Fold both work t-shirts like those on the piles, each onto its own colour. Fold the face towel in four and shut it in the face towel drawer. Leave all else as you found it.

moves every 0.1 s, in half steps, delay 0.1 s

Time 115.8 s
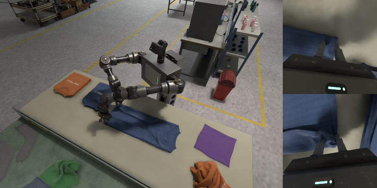C546 R451796494504600497409505542035e422695541 L426796444499600500409499542021e489709455

R507504497501500498490 L507506497500500497495
R507504497501500498490 L507506497
R505504496500500500490 L507506500500500500493
R505504496500500500490 L508508499
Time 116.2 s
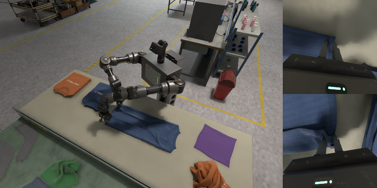C546 R452796493505600497409505542016e422695540 L427796444499600499409500542012e490708454

R504506498500500500492 L507508497501500498494
R504506498 L507508497
R506504499 L507508497
R507504497 L508508496
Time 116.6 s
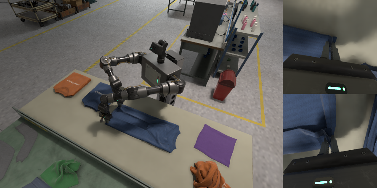C546 R453796493504600497409505542009e422696539 L428796444499600500409499542008e490707452

R506504495 L510508497
hold
hold
hold
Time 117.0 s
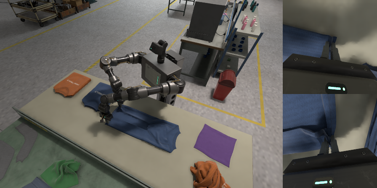C546 R454796492504600497409505542008e423696538 L429796443499600500409499542008e491706450

R508490499502500501500 L508494496
R517474493502500504500 L519478491
R529450487504500505500 L529454484e517456446
R539434484503500507500 L538436481
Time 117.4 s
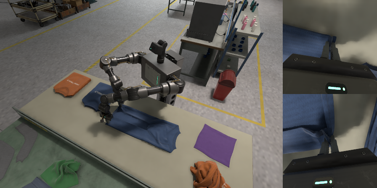C546 R457791491503600498409503542008e425692535 L432792442499600500409500542007e493701444

R545428483 L543428482
R546432484502500504500 L546430481
R545432483 L544430480
R544434480e536442477 L545432478
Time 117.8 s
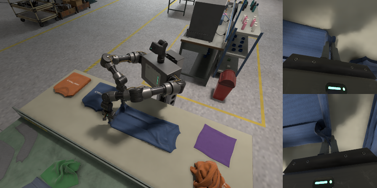C546 R466777487499600499409500542008e431681530 L440777438499600500409499542007e500689432

R548436478 L550434475e544440453
R552436479 L553436474e547440455
R554438477 L556438477
R555440475 L557442479
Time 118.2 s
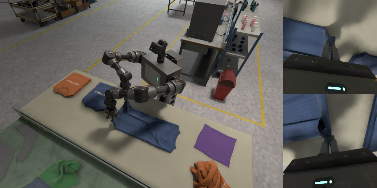C546 R474765483499600499409500542008e439670525 L449766433499600500409499542007e509677422

R557442472 L558444478
R558448471 L559446473
R562450469 L562446473e561450467
R564452470 L563450471e563452471
